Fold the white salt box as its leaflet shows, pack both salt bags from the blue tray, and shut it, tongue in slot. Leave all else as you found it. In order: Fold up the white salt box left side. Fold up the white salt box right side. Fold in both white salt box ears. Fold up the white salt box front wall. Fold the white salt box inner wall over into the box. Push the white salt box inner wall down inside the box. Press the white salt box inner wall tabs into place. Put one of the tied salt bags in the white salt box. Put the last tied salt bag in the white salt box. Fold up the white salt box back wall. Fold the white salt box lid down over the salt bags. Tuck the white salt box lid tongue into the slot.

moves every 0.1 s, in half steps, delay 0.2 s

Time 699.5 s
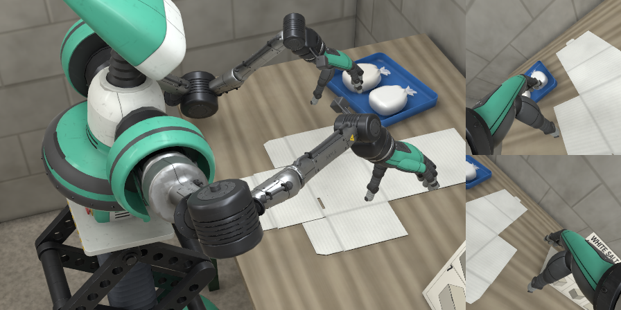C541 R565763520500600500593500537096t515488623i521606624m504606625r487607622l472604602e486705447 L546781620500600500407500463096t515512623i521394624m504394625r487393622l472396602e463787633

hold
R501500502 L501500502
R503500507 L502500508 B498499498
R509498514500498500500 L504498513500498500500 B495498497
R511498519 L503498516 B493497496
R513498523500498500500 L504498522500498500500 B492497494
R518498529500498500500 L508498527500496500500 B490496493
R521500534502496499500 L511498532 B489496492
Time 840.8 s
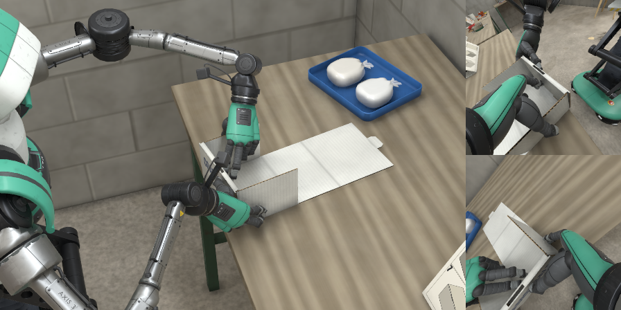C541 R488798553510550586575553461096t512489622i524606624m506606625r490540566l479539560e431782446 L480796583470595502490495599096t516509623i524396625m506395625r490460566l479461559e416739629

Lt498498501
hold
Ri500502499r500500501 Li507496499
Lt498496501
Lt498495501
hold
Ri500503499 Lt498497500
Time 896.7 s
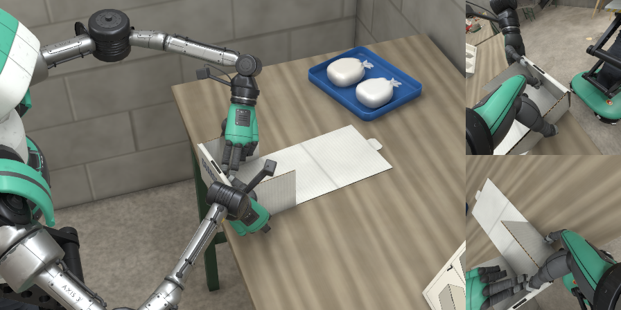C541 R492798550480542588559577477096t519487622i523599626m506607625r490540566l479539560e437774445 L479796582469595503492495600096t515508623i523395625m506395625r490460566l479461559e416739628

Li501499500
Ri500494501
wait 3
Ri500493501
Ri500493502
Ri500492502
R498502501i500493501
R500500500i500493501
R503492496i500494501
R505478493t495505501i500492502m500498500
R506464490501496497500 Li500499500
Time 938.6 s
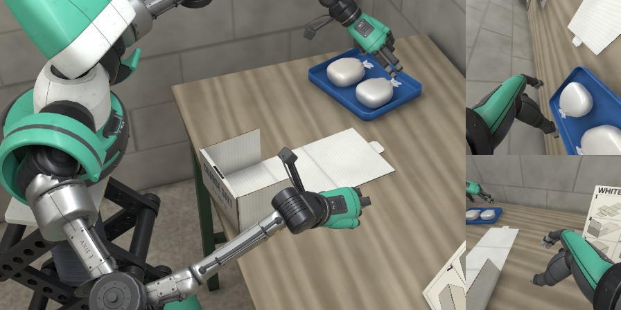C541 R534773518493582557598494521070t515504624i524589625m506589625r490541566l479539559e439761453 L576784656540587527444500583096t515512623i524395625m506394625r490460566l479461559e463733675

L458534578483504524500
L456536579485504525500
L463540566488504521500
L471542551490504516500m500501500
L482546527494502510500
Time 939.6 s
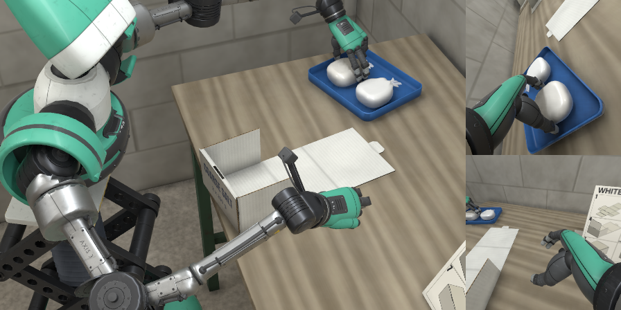C541 R534773518493582557598494521070t515504624i524589625m506589625r490541566l479539559e439761453 L561805680516598509449500586092t515506625i524401626m506398625r490460566l479461559e467745669

Lt500494500i500506500m500511500
Lt501499500i500501500m500505500
L500502500i500499500m500507500
Lm500512500
hold
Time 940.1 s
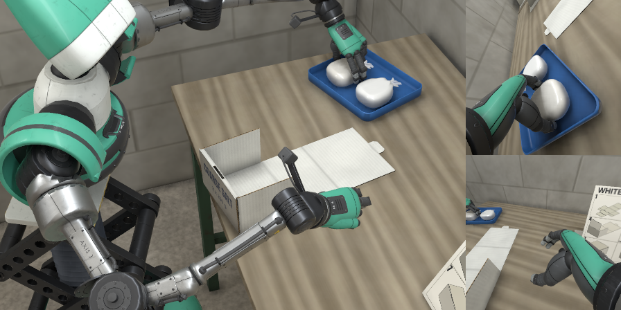C541 R534773518493582557598494521070t515504624i524589625m506589625r490541566l479539559e439761453 L561807680516598509449500586077t514501624i524408625m506410625r490460566l479461559e468746669

Lt501493501i500504501m500500499
Lt501486501i500508501m500502499r500500498l500500499
Lt501480500i500510500m500506498r500500497l500500497
Lt501480500i499510500m500508499r500500497
Li499510500m500508499r500500497l501499497
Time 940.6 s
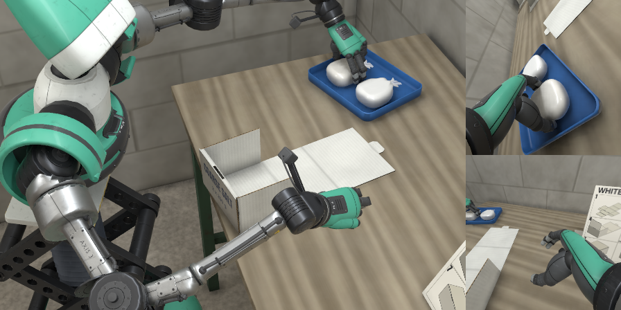C541 R534773518493582557598494521070t515504624i524589625m506589625r490541566l479539559e439761453 L561808680516598509449500586071t515498624i524410626m506413625r490460565l479461559e468746669

L500500500t501483499i499510500m500509499r500500497
Li500510500r500500497l501499498
L500494500t501484499i500510500m500508499r500500497l500500498
L500484500t501484499i500510500m500509499l500500498
L499466503r500499497l500500498
L498448501t501484498i499510499m500508499l500499498
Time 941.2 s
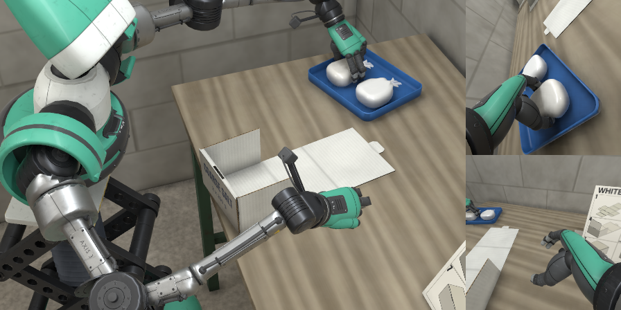C541 R534773518493582557598494521070t515504624i524589625m506589625r490541566l479539559e439761453 L561807681516598509449500586058t515490624i524416626m506418625r490460560l479460554e468746669

L497430499t501484498m499508499e494464516
L497422499t501484498i499510499r499499499l500499499e493460512
L498436501t501484498i499510499m500509498
L498458501t501484498r500498499
L499478498t501483498i500510499
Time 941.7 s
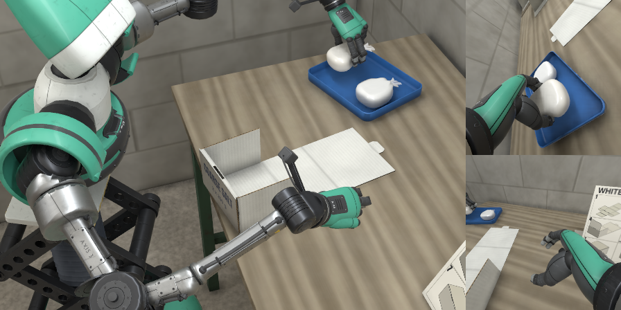C541 R534773518493582557598494521070t515504624i524589625m506589625r490541566l479539559e439761453 L561793681516598509449500586052t515487624i524419625m506421625r490459557l478459551e465739673

Lm499508498
L500498500
Li499510499m499508498
hold
Lt501483498
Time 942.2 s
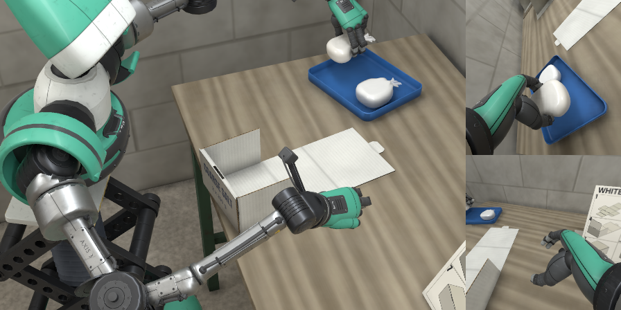C541 R534773518493582557598494521070t515504624i524589625m506589625r490541566l479539559e439761453 L561788681516598509449500586049t515486624i524420625m506423625r490457556l478459551e465737673

L499496498m500508499
L493486490500496500500
L483472479500492500500m500508498
L472452460500486500500t501483497i499510499m500509498
L464438439500480500500
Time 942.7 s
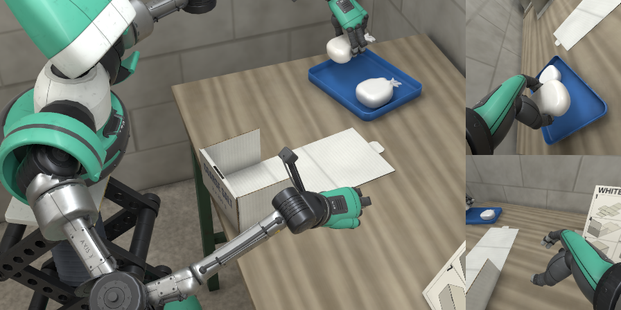C541 R534773518493582557598494521070t515504624i524589625m506589625r490541566l479539559e439761453 L561787680516598509448500585047t515485624i524422625m506424625r490457556l478459551e464736674

L456438426500474500500
L452450419498470501500
L452466410498468501500t502483498i499510499e455488526
L451482402498466501500m499509498e464490517
L446486397498466501500e475494512
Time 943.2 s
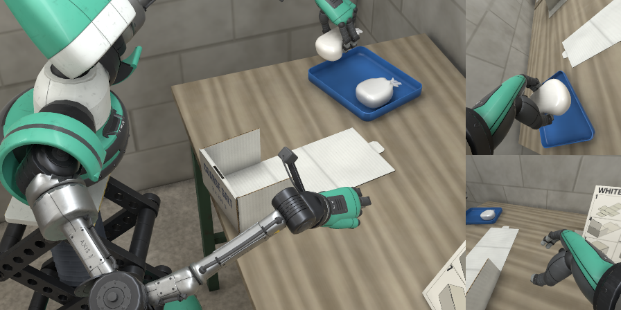C541 R534773518493582557598494521070t515504624i524589625m506589625r490541566l479539559e439761453 L551774664514598513431500573045t514484624i524423625m507425625r490457556l478459551e447732687

L440482398498466501500t501483497
L440486398498464501500t501482497i500510499
L443488399498464501500
L448488401499464503500m500509498
L451488402499464503500e546472471
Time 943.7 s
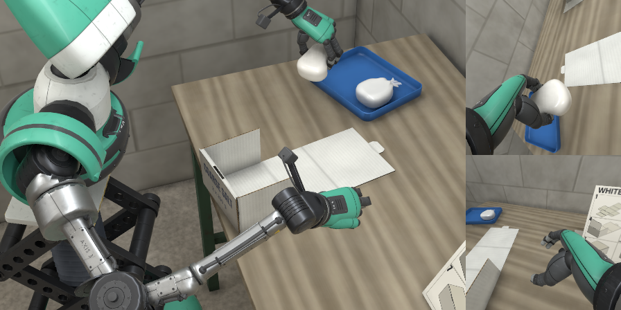C541 R534773518493582557598494521070t515504624i524589625m506589625r490541566l479539559e439761453 L535769637509598516412500547043t514483624i523424626m506426626r490457556l478459551e441730689

L448492401498464501500e553464463
L445494400500464500500t502482497i499510498e564460449
L444496401501464502500e572460437
L441500400499464503500e575458420
L441504400498464501500
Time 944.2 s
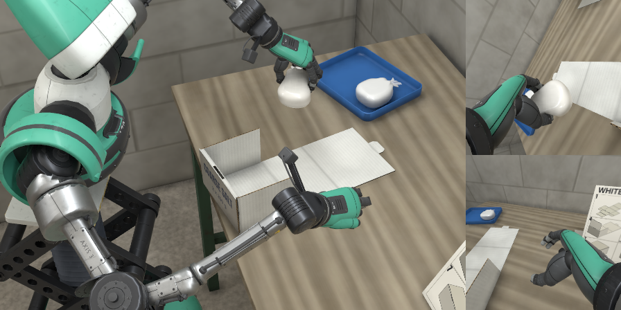C541 R534773518493582557598494521070t515504624i524589625m506589625r490541566l479539559e439761453 L521768610503598518401500515042t514483624i524425626m507427626r490457556l478459551e454722681

L441504400500464500500
L444504401501464502500
L447508403499466503500e548464377
L452522414498470501500e525452381
L462536434500474500500e513462398
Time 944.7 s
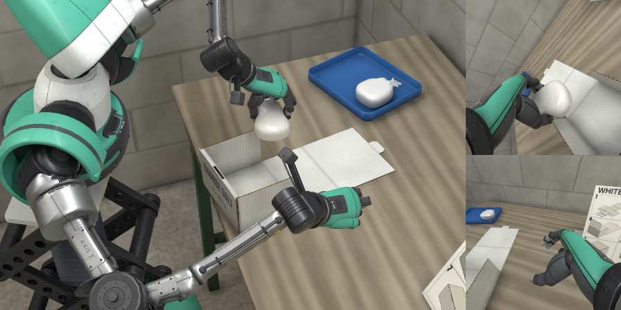C541 R534773518493582557598494521070t515504624i524589625m506589625r490541566l479539559e439761453 L505769583497598518402500481042t514483624i524426625m507428626r490457556l478459551e473713654

L472560460500482500500e515498429
L485580483498492501500e518526458
L495592498e518540478
L497586504
L496572502t502482497
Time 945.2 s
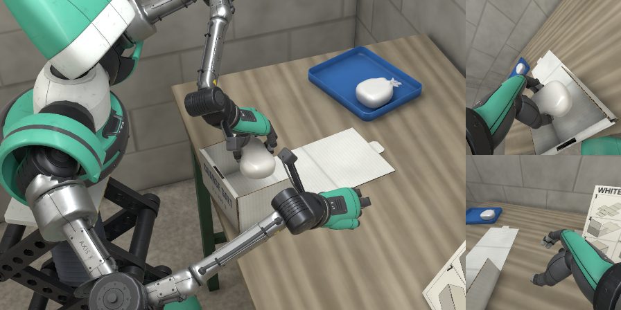C541 R534773518493582557598494521070t515504624i524589625m506589625r490541566l479539559e439761453 L495783568493598517408500462041t514483624i524426625m507428626r490457556l478459551e479709631

L498552496
L498540496
L497532499
L498520501
L498512501
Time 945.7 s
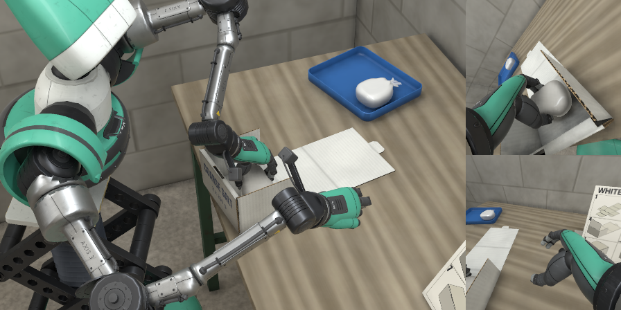C541 R534773518493582557598494521070t515504624i524589625m506589625r490541566l479539559e439761453 L495801568492598517408499462041t514483624i524426625m507428626r490457556l478459551e483718627

hold
L500500500
L500498500
hold
hold
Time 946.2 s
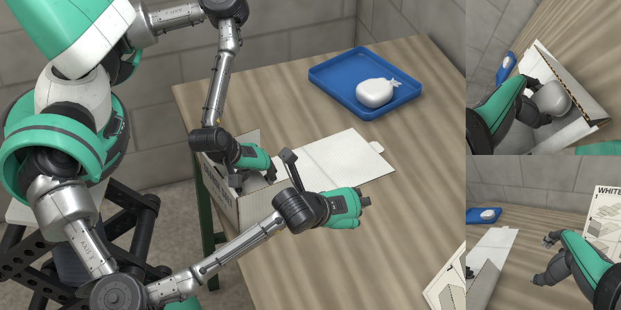C541 R534773518493582557598494521070t515504624i524589625m506589625r490541566l479539559e439761453 L495805568493598517408500462041t514483624i524426625m506428626r490457556l478459551e483720626

hold
Lm500508497
hold
hold
L501498502
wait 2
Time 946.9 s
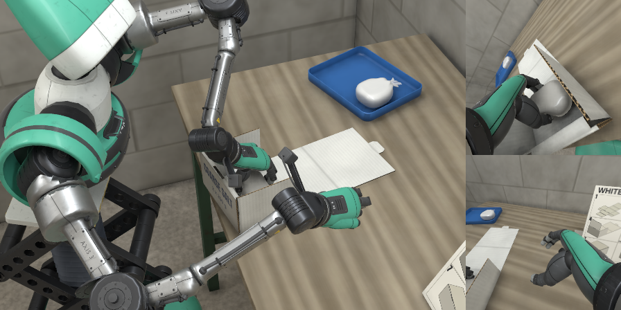C541 R534773518493582557598494521070t515504624i524589625m506589625r490541566l479539559e439761453 L495805568493598517408499462040t514482624i524426625m507428625r490457556l478459551e483720626

hold
L500500500
L500504500
L500508500t501487498i499506499m499504498r499501502l500500501
L500510500t501495499i500501500m499499499r500501504l501502505
L499506498t501505500i500492500m499490500r500503507e499498494
Lt501500500i500498500m500496500r500502507l500502506
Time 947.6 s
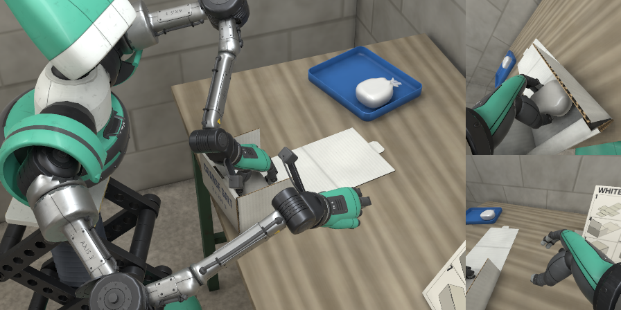C541 R534773518493582557598494521070t515504624i524589625m506589625r490541566l479539559e439761453 L495806568493598517408500462041t514483624i524426625m507428625r490457556l478459551e483721626

Lt501503500i500495500m500493499
Lt501507500i500491500m500490500l500500503
Lt501514500i500484500m500486500r500500502
Lt501519499i500485500m500486500
Lt500510500i500492500
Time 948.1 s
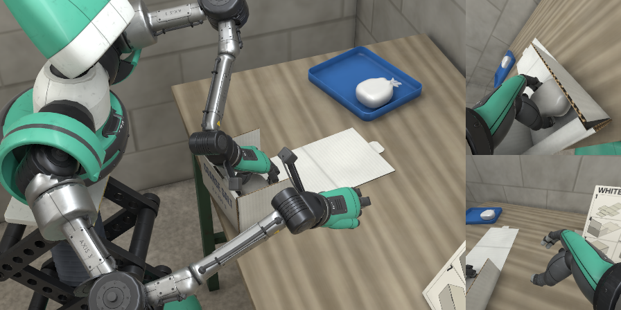C541 R534773518493582557598494521070t515504624i524589625m506589625r490541566l479539559e439760453 L495807568493598517408500462061t515492624i524415625m506416625r490460565l478461559e483721626

Lt500502500i500499500
hold
L500498500
L500486500t499499500
L500470500
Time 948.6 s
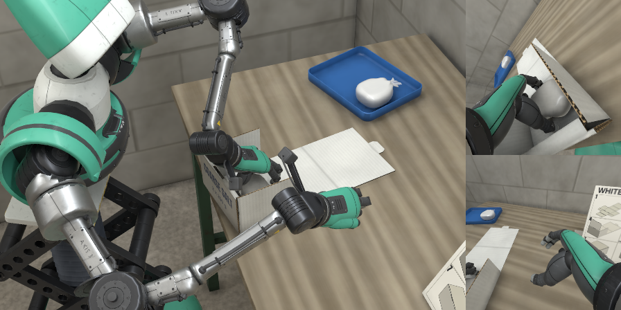C541 R534773518493582557598494521070t515504624i524589625m506589625r490541566l479539559e439760453 L495807568493598517408500462089t516505625i524402625m506402625r490460566l479461559e483721626

L500446500
L501428502
L499420503e485458514
L500420504502500499500t500503500i500497500m500497500
L506420508502504499500
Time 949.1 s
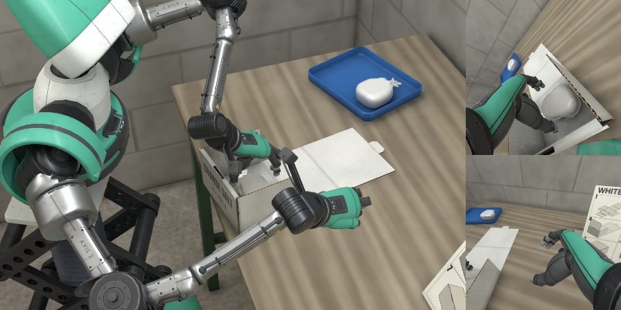C541 R534773518493582557598494521070t515504624i524589625m506589625r490541566l479539559e439760453 L495794568493598516408500462088t515505625i524402625m506402625r490460566l479461559e482716629

L514424515504510500500i500497500m500497500
L530438534506522499500t500504499i500496499m500495500
L549452552510536497500t500503499i500498499m500497500
L565466571512544497500t500504499i500497499m500496500e464490592
L574476584513546496500e457500600
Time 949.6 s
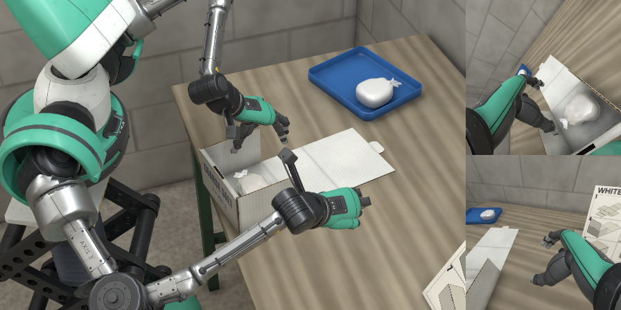C541 R534773518493582557598494521070t515504624i524589625m506589625r490541566l479539559e439761453 L500774574496598521404502474096t515509624i524397625m506396625r490460566l479461559e477707638

L579488586513544496500e457514596
L580498584512542497500e457526587
L581504585512540497500e458532578
L578508589512538497500e458536569
L581510590509536496500e457536563
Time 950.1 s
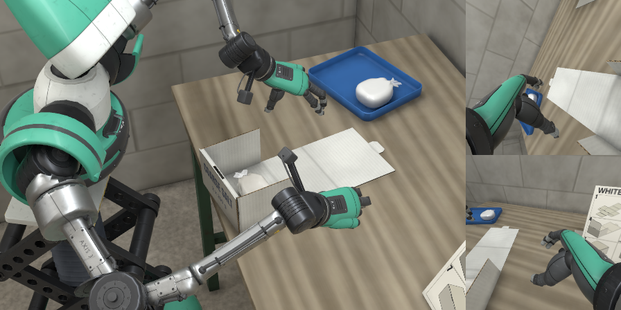C541 R534773518493582557598494521070t515504624i524589625m506589625r490541566l479539559e439761453 L522770596510595531401505515096t515512623i524394624m506394625r490460566l479461559e466708663

L583512591509536496500e463534549
L583512589509536496500
L580514588510536497500
L579516591510536497500
L581516594509534496500
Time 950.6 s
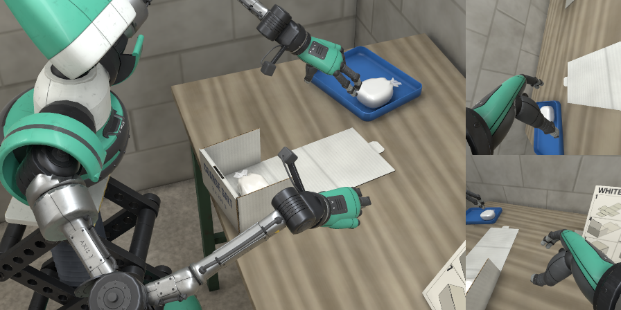C541 R534773518493582557598494521070t515504624i524589625m506589625r490541566l479539559e439761453 L545773621523591534413504548096t515512623i524394624m506394625r490460566l479461559e456717678

L581522594507530497500e508516498
L581528590505524497500e521514488
L579530582505522497500
L575530573505520497500
L556524553503514496500
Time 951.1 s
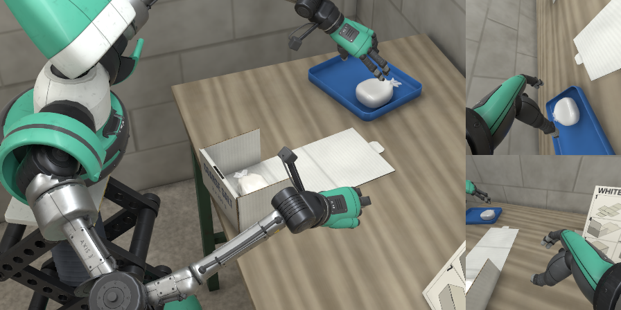C541 R534773518493582557598494521070t515504624i524589625m506589625r490541566l479539559e439761453 L567779646534588533430501571096t515512623i524394624m506394625r490460566l479461559e456723679

L534514530501508497500
L515506513
hold
hold
hold
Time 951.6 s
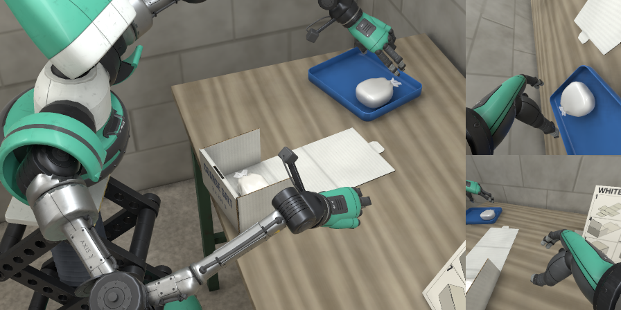C541 R534773518493582557598494521070t515504624i524589625m506589625r490541566l479539559e439761453 L578783656539587532437500577096t515512623i524394624m506394625r490460566l479461559e464729674

hold
L500500500500502500500
L499506503499502503500t500499500i500501500m500501500
L498518505496502506500
L496536511492506511500t500498501i500501501m500502500
L493554514489508514500
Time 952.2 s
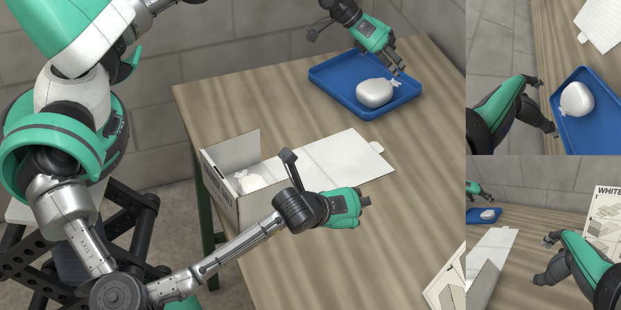C541 R534773518493582557598494521070t515504624i524589625m506589625r490541566l479539559e439761453 L578784656538587531437500578096t515512623i524395624m506394625r490460566l479461559e464730674

L493560512489508514500
L495554507492506511500
L498546501
L502538499498500501500e510514489
L501532497
